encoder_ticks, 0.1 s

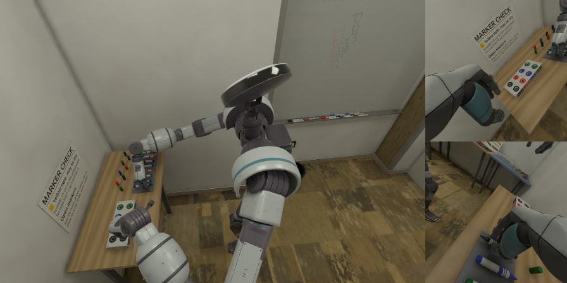R joints 41 38 -36 82 82 -80 -72, 640 -228 844, 1 0 -100, -3 100 0, 9, tips 21 46 153, 34 75 155, 9 75 154. L joints 40 53 -30 126 50 -82 29, 579 226 1087, 1 1 -100, -94 34 0, 40, tips 21 -28 153, 34 -88 154, 9 -88 154. Torso joints 567. Base. Camera 189 689 2056, -1 -72 -69, -100 6 -5
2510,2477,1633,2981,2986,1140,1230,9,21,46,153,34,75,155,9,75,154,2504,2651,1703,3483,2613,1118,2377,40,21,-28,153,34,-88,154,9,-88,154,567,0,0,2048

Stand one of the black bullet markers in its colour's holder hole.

2511,2478,1634,2982,2988,1138,1232,0,23,63,147,32,67,152,8,67,151,2503,2651,1702,3482,2612,1118,2377,40,21,-28,153,34,-88,155,9,-87,154,567,0,0,2048
